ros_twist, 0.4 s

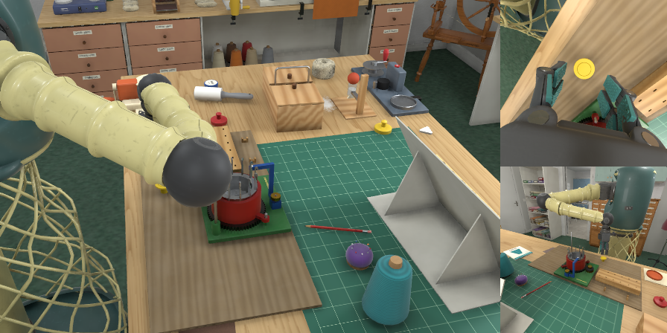R 430 -137 108, -1 3 -100, 97 25 0, 66. Base. Camera 219 -1276 919, 31 75 -58, 92 -38 0

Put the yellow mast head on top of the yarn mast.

twist: {linear: {x: 0.000, y: 0.017, z: -0.068}, angular: {x: -0.07, y: 0.00, z: 0.00}}
gripper: {position: 0.066}
cmd_vel: {linear: {x: 0.000, y: 0.000}, angular: {z: 0.000}}
